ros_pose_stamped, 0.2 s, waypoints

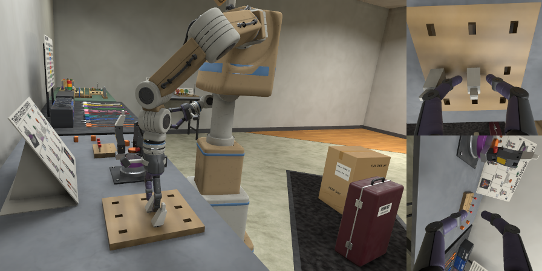R 240 -115 162, 88 22 -43, 35 33 88, 25, tips 0 -21 146, 0 21 146. L 317 433 48, 0 0 -100, 22 -98 0, 45, tips 0 31 146, 0 -31 146. Base. Camera 351 1136 422, -22 -94 -24, -97 21 8
right_pose: {position: {x: 0.2402, y: -0.1154, z: 0.1623}, orientation: {x: 0.437, y: 0.723, z: 0.379, w: 0.377}}
right_gripper: {position: 0.0254}
right_thumb: {thumb_x: 0.0000, thumb_y: -0.0212, thumb_z: 0.1462}
right_index: {index_x: 0.0000, index_y: 0.0208, index_z: 0.1464}
left_pose: {position: {x: 0.3171, y: 0.4331, z: 0.0476}, orientation: {x: 0.994, y: 0.110, z: 0.000, w: 0.002}}
left_gripper: {position: 0.0452}
left_thumb: {thumb_x: 0.0000, thumb_y: 0.0308, thumb_z: 0.1463}
left_index: {index_x: 0.0000, index_y: -0.0310, index_z: 0.1464}
base: {forward: 0.0000, left: 0.0000, turn_left: 0.000}

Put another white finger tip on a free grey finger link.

right_pose: {position: {x: 0.2403, y: -0.1155, z: 0.1622}, orientation: {x: 0.437, y: 0.723, z: 0.379, w: 0.377}}
right_gripper: {position: 0.0257}
right_thumb: {thumb_x: 0.0000, thumb_y: -0.0214, thumb_z: 0.1462}
right_index: {index_x: 0.0000, index_y: 0.0209, index_z: 0.1464}
left_pose: {position: {x: 0.3184, y: 0.4338, z: 0.0474}, orientation: {x: 0.994, y: 0.110, z: 0.000, w: 0.002}}
left_gripper: {position: 0.0222}
left_thumb: {thumb_x: 0.0000, thumb_y: 0.0178, thumb_z: 0.1463}
left_index: {index_x: 0.0000, index_y: -0.0190, index_z: 0.1464}
